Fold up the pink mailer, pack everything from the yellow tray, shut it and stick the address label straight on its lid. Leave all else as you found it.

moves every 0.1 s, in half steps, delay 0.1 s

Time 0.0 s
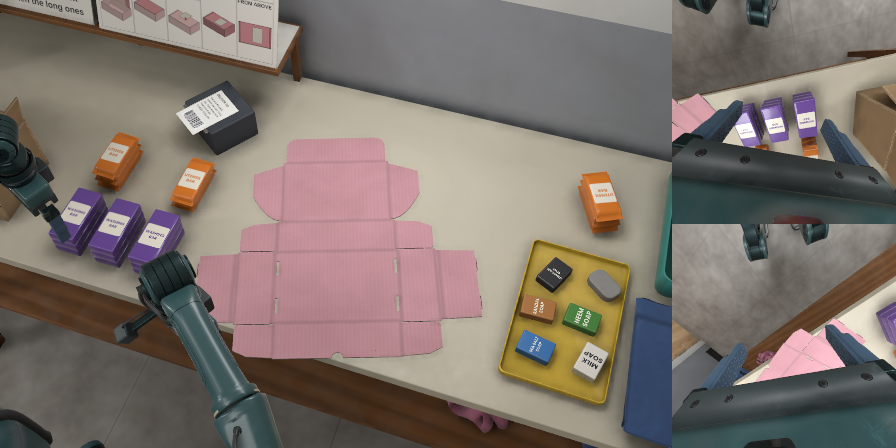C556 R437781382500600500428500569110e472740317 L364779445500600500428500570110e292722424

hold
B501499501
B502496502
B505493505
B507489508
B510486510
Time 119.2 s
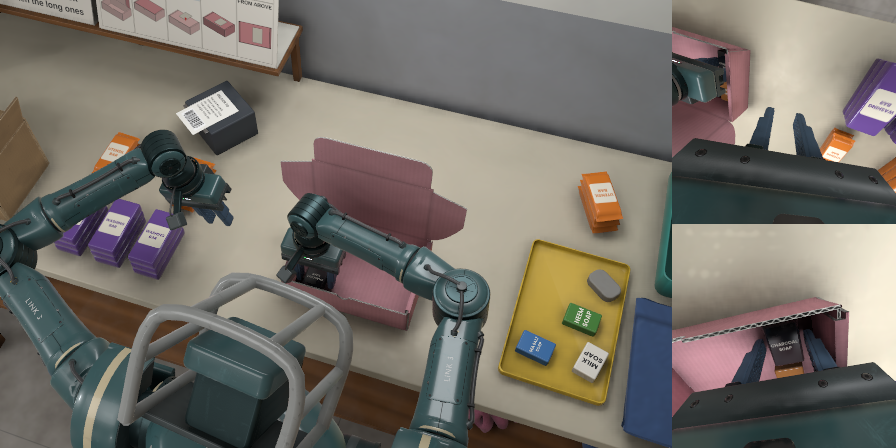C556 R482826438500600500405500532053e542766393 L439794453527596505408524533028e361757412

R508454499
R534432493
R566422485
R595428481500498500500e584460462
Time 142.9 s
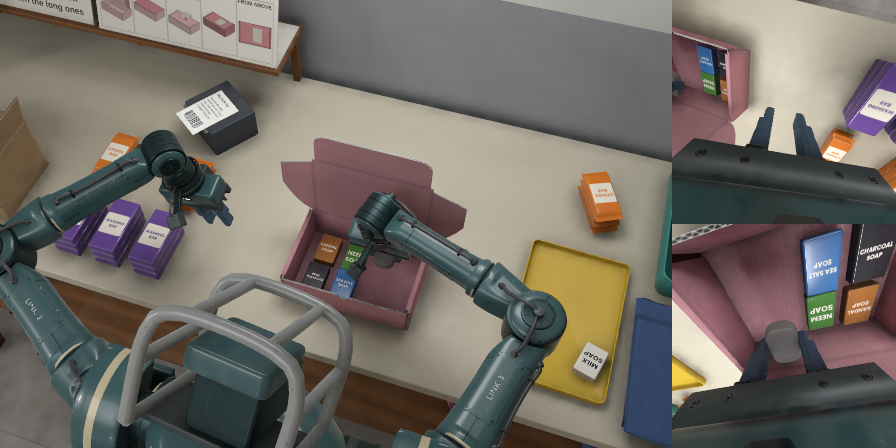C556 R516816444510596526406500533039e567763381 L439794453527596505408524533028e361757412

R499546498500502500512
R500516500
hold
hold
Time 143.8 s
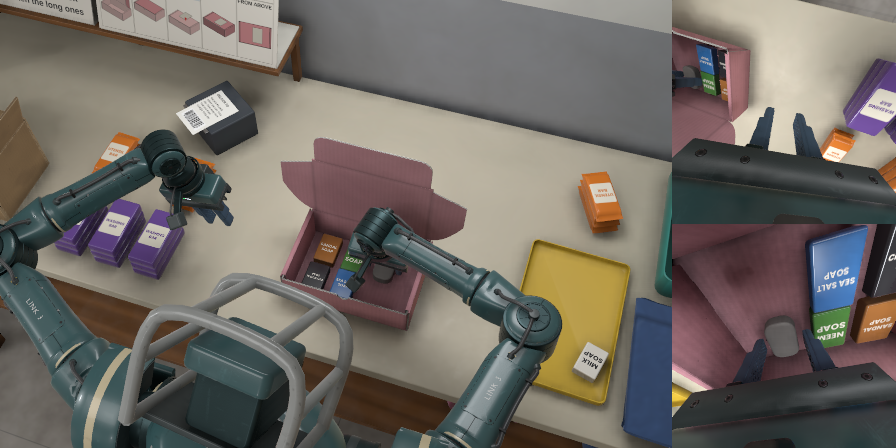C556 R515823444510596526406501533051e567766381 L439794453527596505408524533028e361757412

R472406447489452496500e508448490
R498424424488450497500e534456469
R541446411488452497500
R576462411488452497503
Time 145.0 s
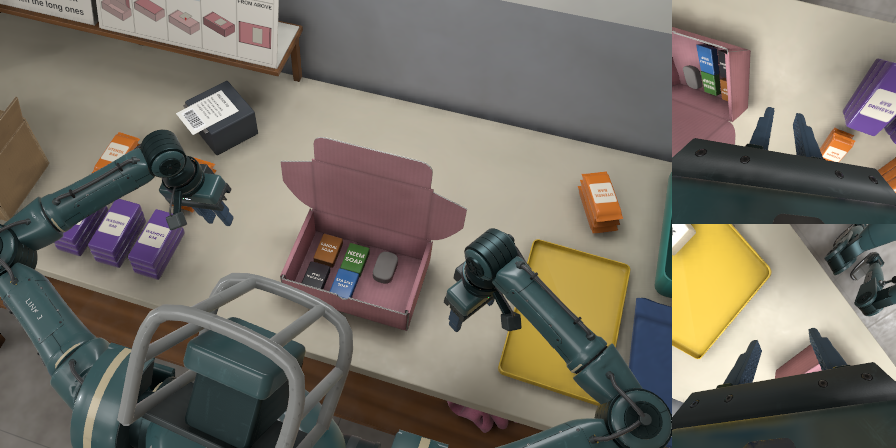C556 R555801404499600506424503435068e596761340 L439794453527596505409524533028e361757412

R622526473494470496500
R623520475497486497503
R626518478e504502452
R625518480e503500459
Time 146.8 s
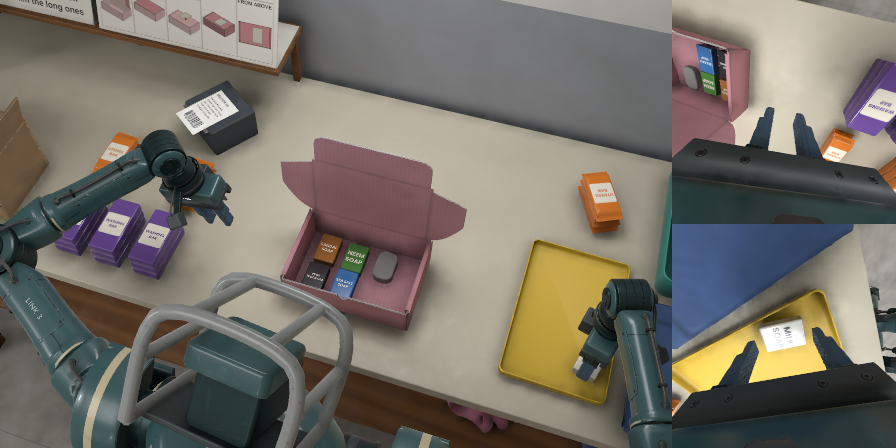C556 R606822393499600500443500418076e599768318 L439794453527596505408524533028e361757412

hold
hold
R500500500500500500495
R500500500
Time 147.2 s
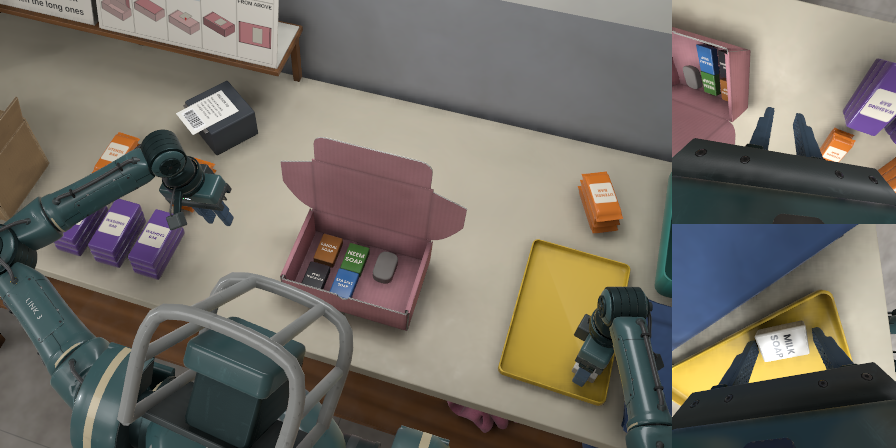C556 R606827393500600500443500418076e599769319 L439794453527596505408524533028e361757412

R500500500500500500495
hold
R500500500500500500495
hold
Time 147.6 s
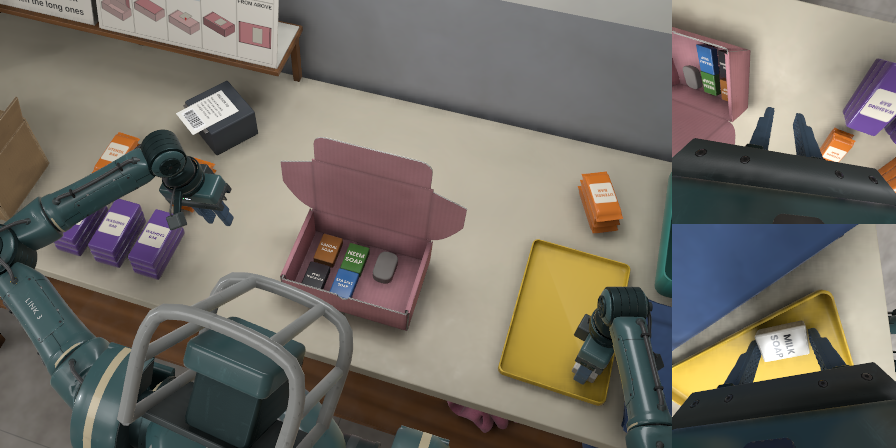C556 R606827393500600500443500418066e599769319 L439794453527596505408524533028e361757412

R500500500500500500495
hold
R500500500500500500495
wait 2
R499476498
R496452500500502500500
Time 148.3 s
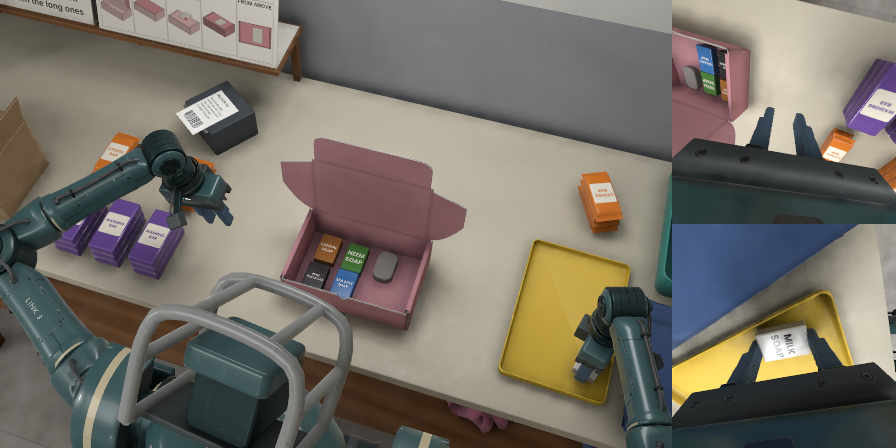C556 R606827393500600500443500418061e599769319 L439794453527596505408524533028e361757412

R470426511500514500500
R437416522500530500500e499478527 Le500502500
R407426533500542500500e498476543
R389446537500548500500
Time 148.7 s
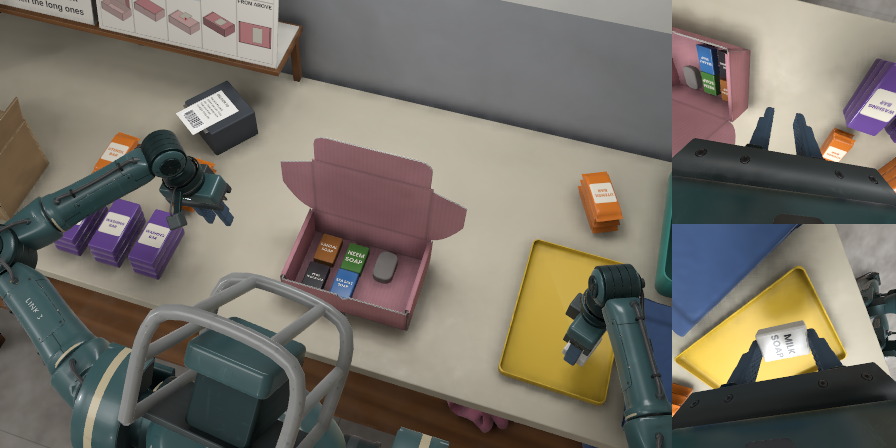C556 R597811396500600501432501427061e599766320 L439794453527596505408524533028e361757412

R380460541498550501500 L500500500
R379466542498550501500
R376474546501552502500e480480582
R377480547501552502500
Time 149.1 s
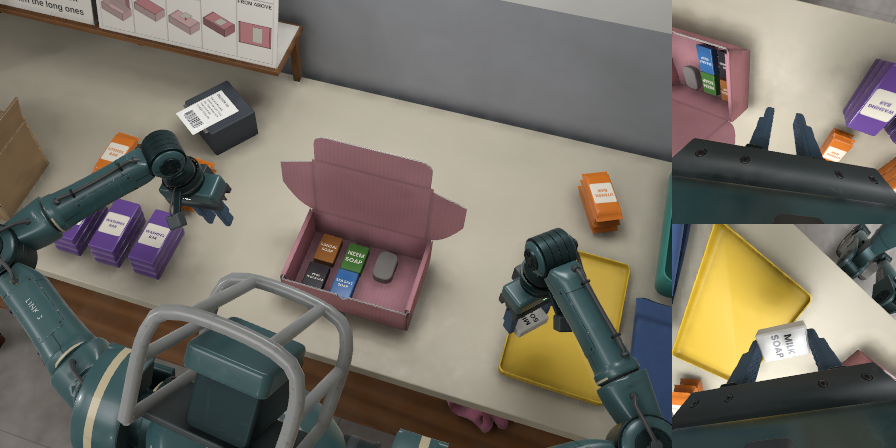C556 R572803405500600500410500456061e598762334 L439794453527596505408524533028e361757412

R376484546501552502500
R374488542500552500500
R375496544500552500500
R377502547501552502500
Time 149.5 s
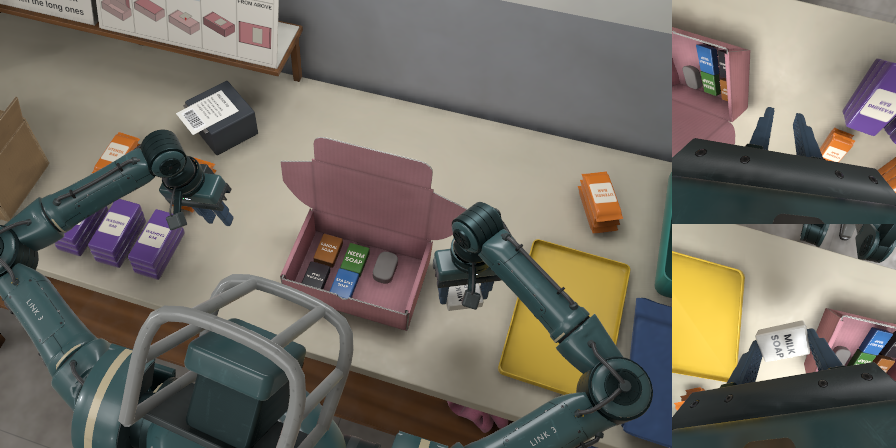C556 R545800414501600500400501493061e590759353 L439794453527596505408524533028e362758412

R377510547501552502500e434488587
R380516546501548502500e429490581
R404524539503534501500
R433532531503520501500
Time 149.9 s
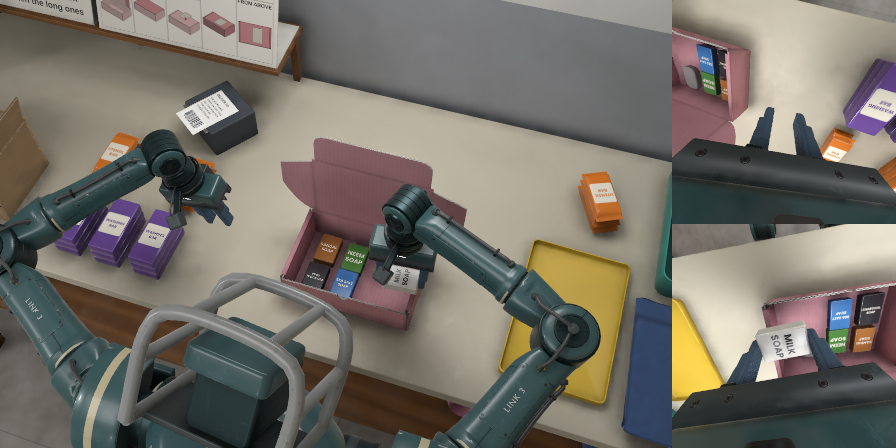C556 R519802424500600500404500528061e576756373 L439794453527596505408524533028e361757412

R468522517
R489508505500502500500
hold
hold
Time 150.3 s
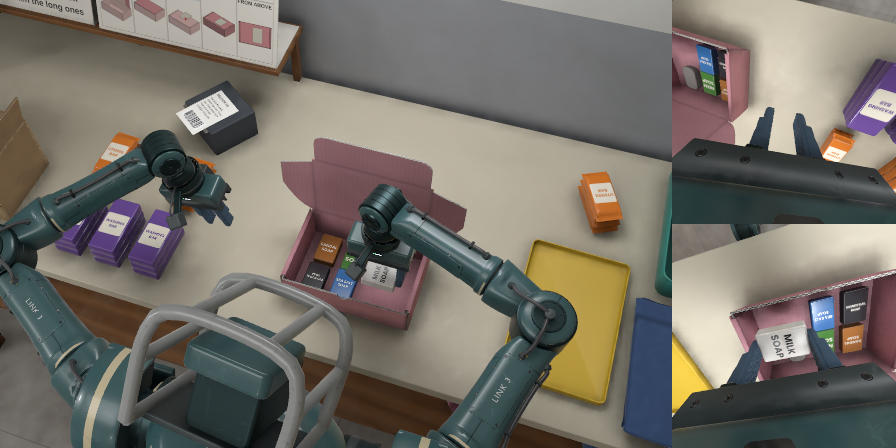C556 R512806427501600501406500533061e570758379 L439794453527596505408524533028e361757412

R503500501
hold
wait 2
R498550501
R496598502
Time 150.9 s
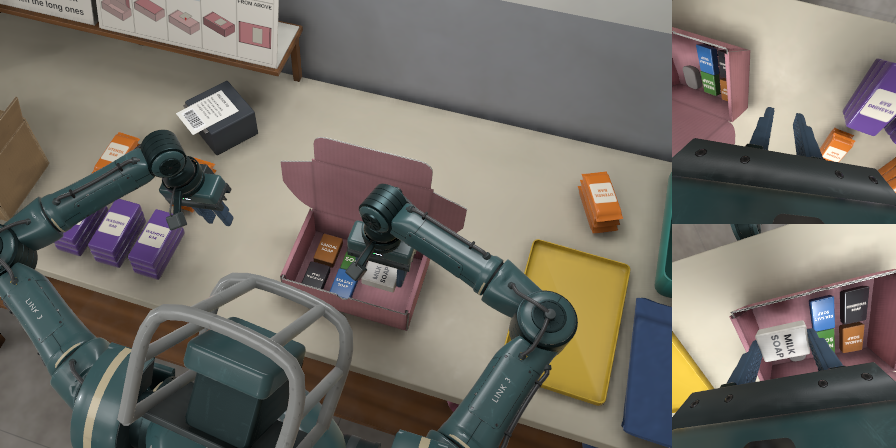C556 R513806427501600501406500533061e570758379 L439794453527596505408524533028e361757412

R497606499
R499580498501500502514e502534499
R501544497501502502512
hold
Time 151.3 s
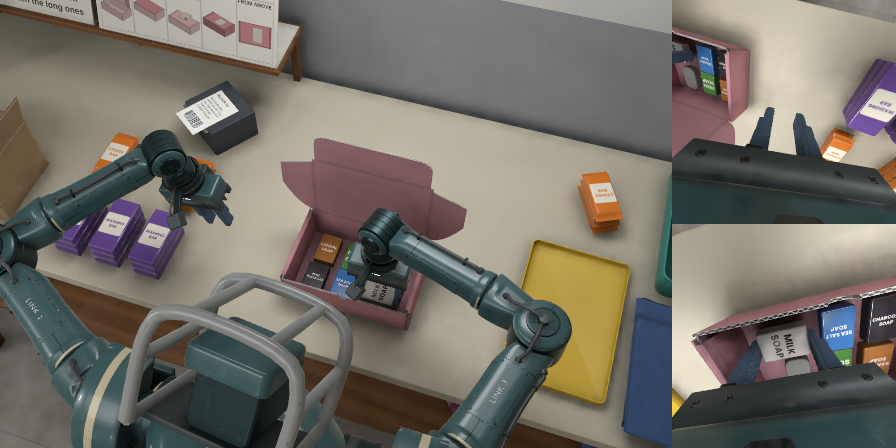C556 R512825427500600500406500533062e570767379 L439794453527596505408524533028e361757412

R500500500500500500500
hold
R500500500
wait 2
R500496500 L500496500
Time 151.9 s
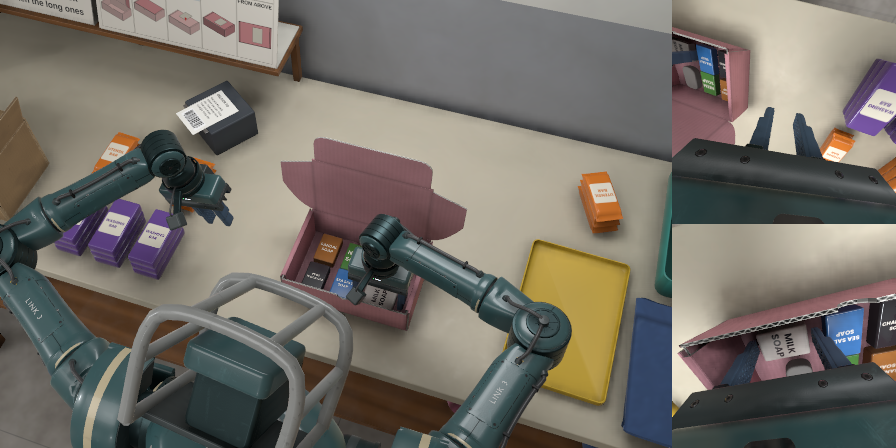C556 R512827427500600500406500533073e570768379 L439794453527596505408524533028e361757412

R500486500e500486500 L500486500e500484500
R500470500e500470500 L500470500e500468500
R500458500e500456500 L500456500e500456500
R499448498e500452500 L500448500e500452500
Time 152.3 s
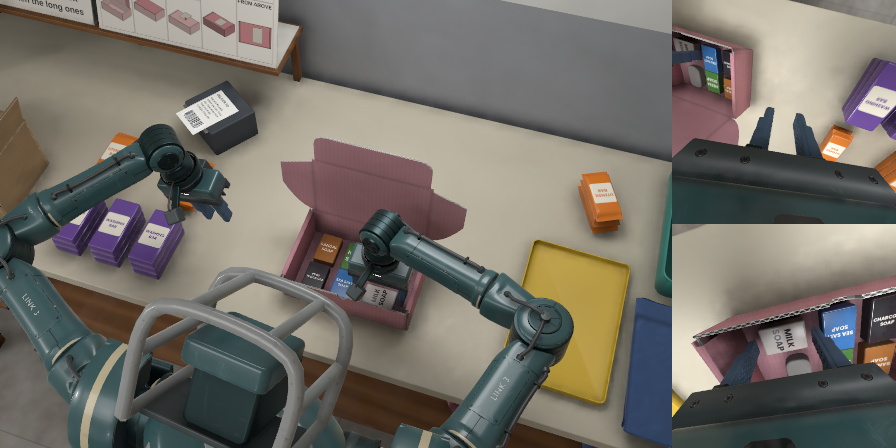C556 R512822427500600500406500533073e570765379 L439789453527596505408524533028e361754412

R500442500e500448500 L500444500e503448501
R500446500e500450500 L500448500e500452500
R502454499e500454500 L500452500e500454500
R500456500e500456500 L500456500e500456500
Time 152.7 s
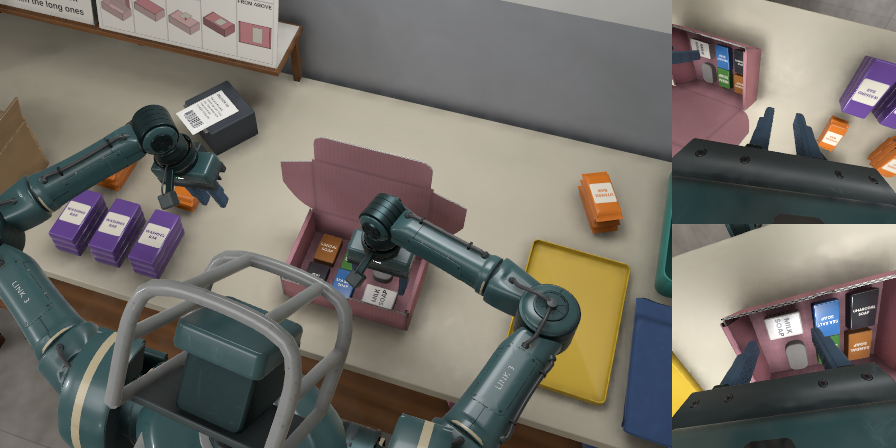C556 R512811427500600500406500534073e570754379 L439778453527596505408524533028e362743412

R500458500e500458500 L500458500e500458500
R500460500e500458500 L500460500e500458500
R500462500e500458500 L500460500e500458500
R500468500e500462500 L500468500e500460500
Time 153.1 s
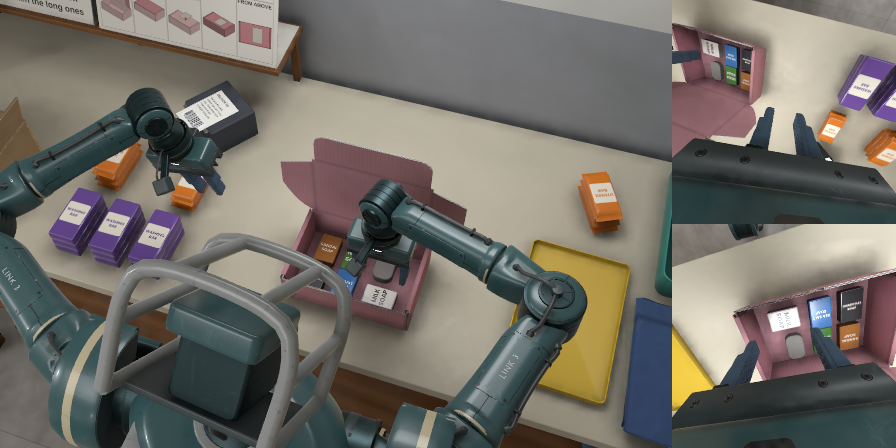C556 R512802427500600500406500533073e570745379 L439769453527596505408524533028e362734412

R500480500e500476500 L500482500e497472499
R500494500
hold
hold
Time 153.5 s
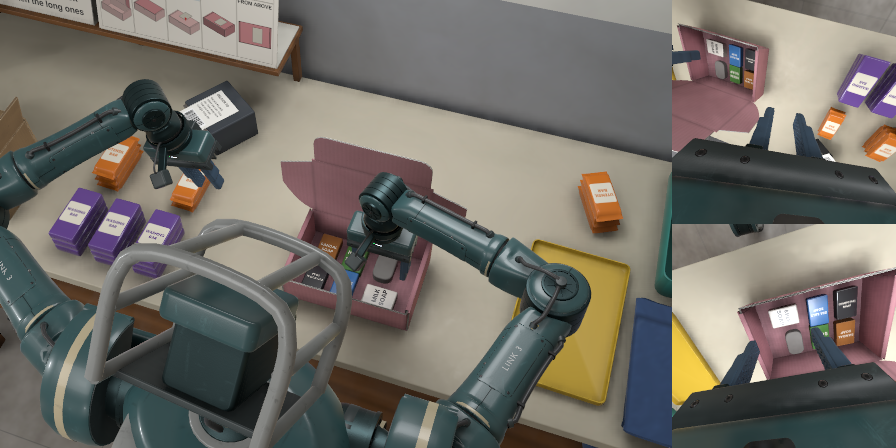C556 R513798427500600500406500533073e570739379 L439766453527596505409524533028e361728411

hold
hold
R514486502503482501496 L512500503503518501500
R528470505505464502500 L527500507505536502503
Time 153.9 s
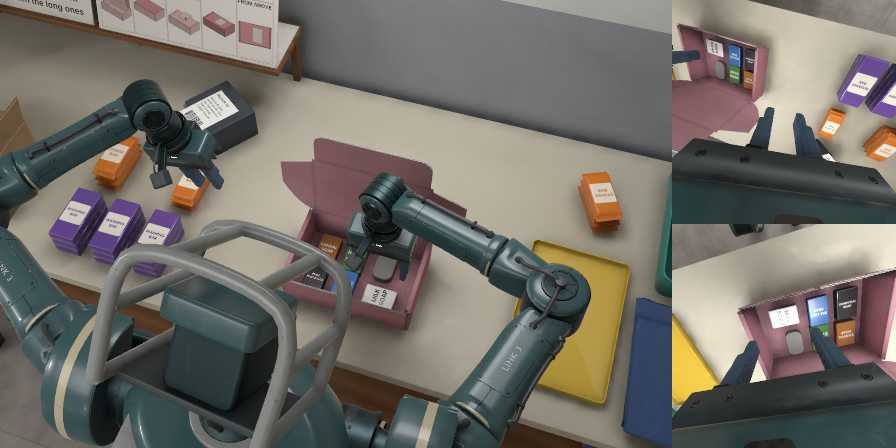C556 R513798427500600500405500532073e570740379 L439766453527596505409524534028e361728411

R542456510506446504495 L542502510508552503500
R550448513506434504500 L548500513510564502504
R556442516506430504495 L550500514510570502500
R557440518507430506500 L549500517511570504500
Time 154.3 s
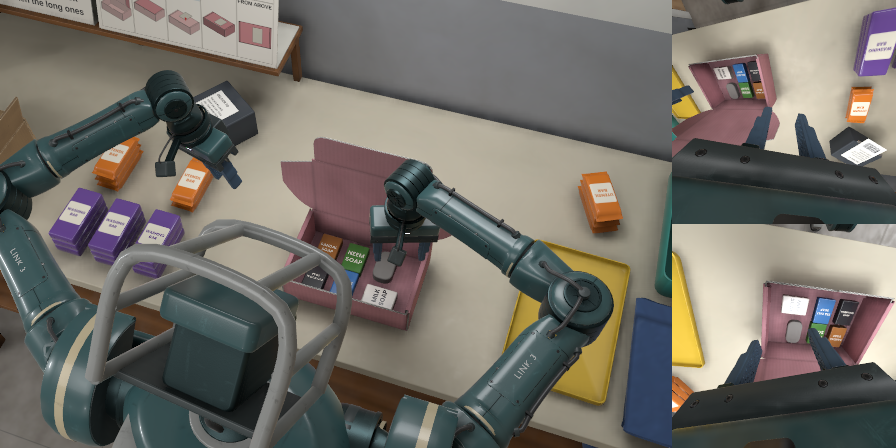C556 R522788429496600504400497491061e576737374 L448766455526597500430519569034e368728417

R558438517509430505495 L549500517512570503500e555492530
R561440514508428503500e521478473 L550502519512570503505e556492527
R559442513506428504495e515476480 L548502520512570503500e563496528
R555446519506428504500 L548504522511570504500e564498526
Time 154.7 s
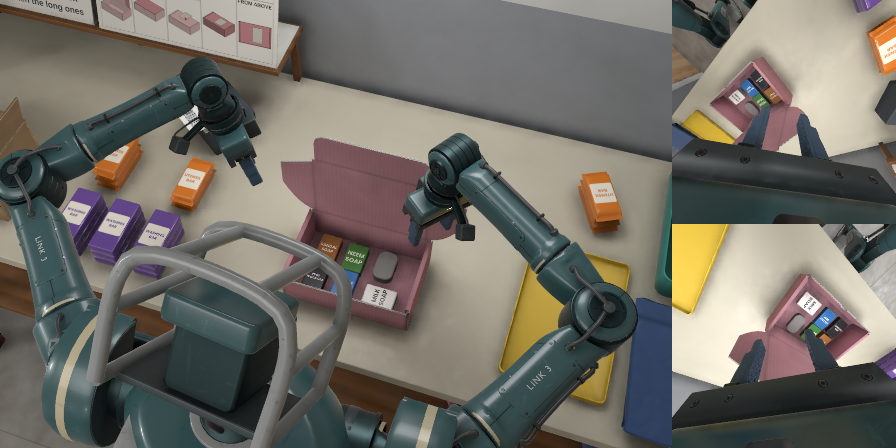C556 R535776432490599506418495443051e581733368 L459766459522597495473511596039e381727424

R550458539509430505495 L546510538510568502500e570498523
R547474555509432505500 L544516557510566502500
R535492563505446502495 L534516566510552502500
R525506559504462500500 L525512559507536501500
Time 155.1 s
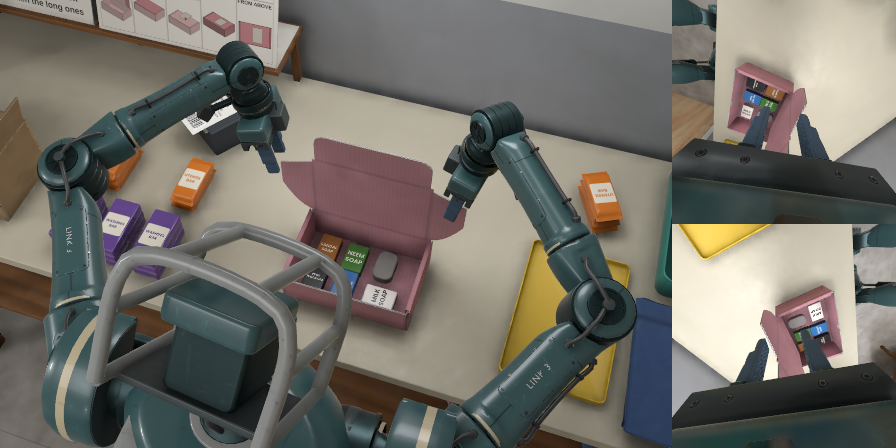C556 R546768441483598505456497410041e580730369 L468768468517598492521504598039e396727429

R512508536503480501500 L512506536504520500500
L504502514
hold
R498500501501500497500
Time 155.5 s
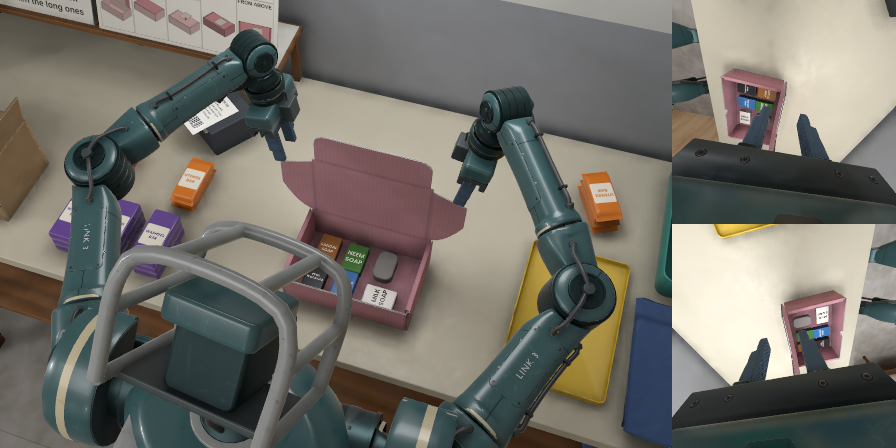C556 R548769448482598504468497405041e575731374 L471770475515599492533502594039e406728431

R500502500501500497503
R500502500500500500500
hold
R500500500500500500496
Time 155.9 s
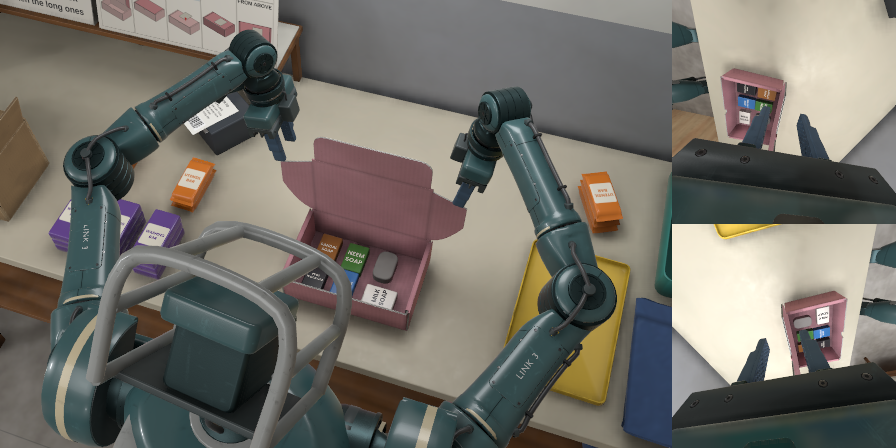C556 R548769448482598504467498405044e575731374 L471770475515599492533502594039e405728431

hold
hold
R497520497500498500506 L503520497502500499500
R491542495500498500490 L506538495502502499491
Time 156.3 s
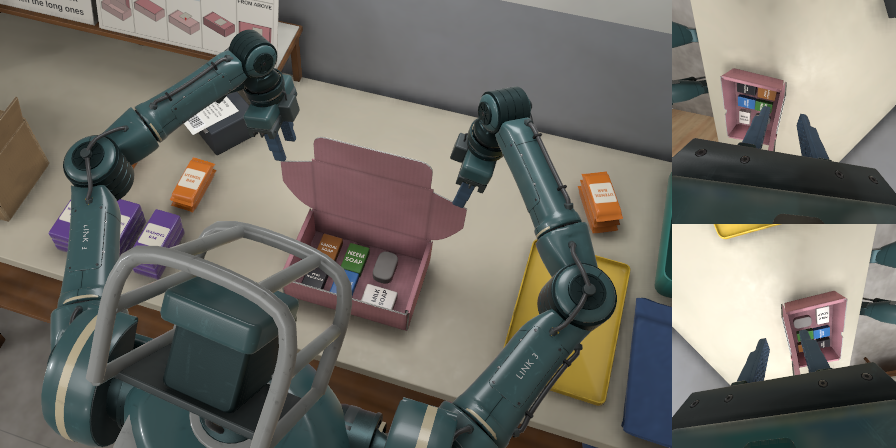C556 R548769448482598504468498405044e575731374 L471770475515599493533502594039e405728431

R489550496 L508548494
R490546498500500500465 L509544496500500500464
R490542498e505512496 L506544495
R491538500 L505540496
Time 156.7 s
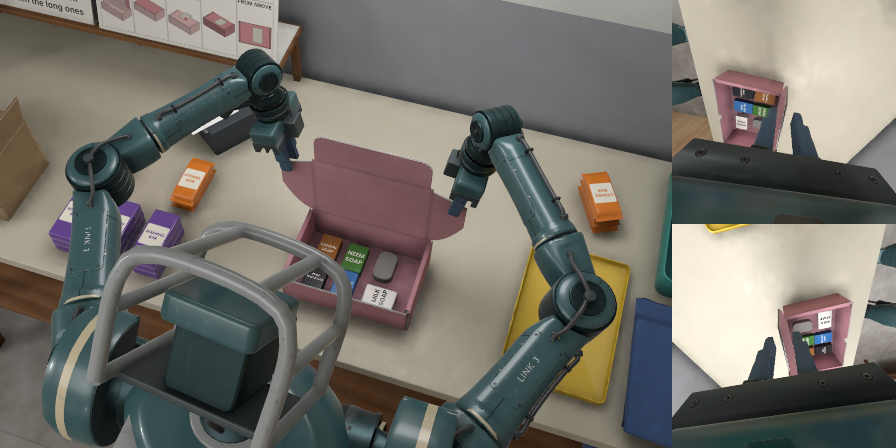C556 R546779447482598504468498405020e576735374 L472779474516599493533501594016e404733431

R496524500 L504524498
L502510499
hold
R499506498500502500500 L502510499500498500500
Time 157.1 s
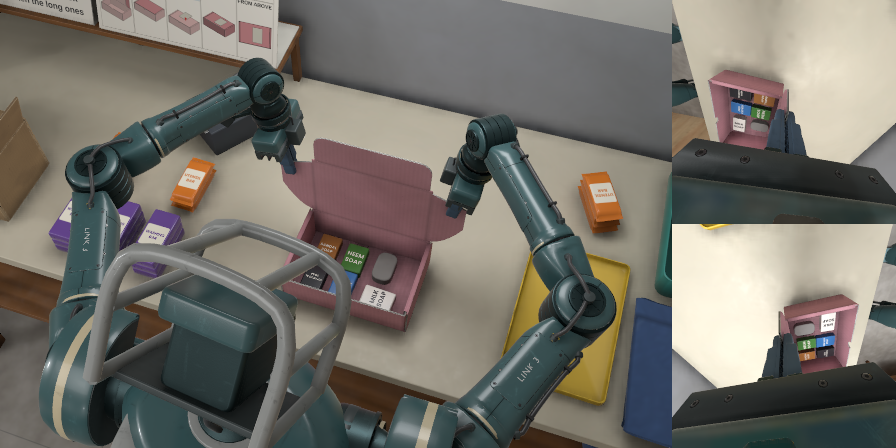C556 R545783447483598504468499405002e576737373 L473783473516599494534501594002e404734431

R497506493502514499500 L500510491502484499500
R493506485504532498500 L498508481504468498500
R488508479507548497500 L498508472507452497500
R486510474508560499500 L499508468507440497500
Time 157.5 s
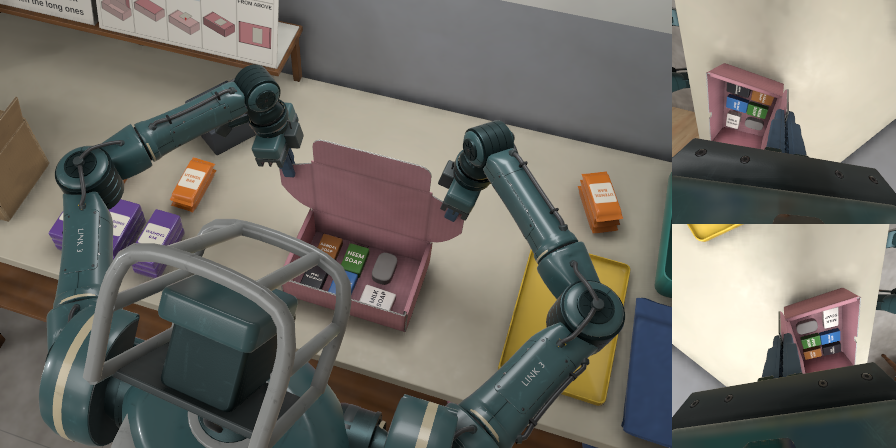C556 R544783444485598510454502411002e579737371 L472783471518598499518497598002e400734431

R483512473509564500500 L501510464506436495500e463496491
R481512473510566502500e523498474 L504510465506434493500e472490491
R478512477510566502500e515492480 L507512466506434493500
R478512481509564505500 L509512467505436491500
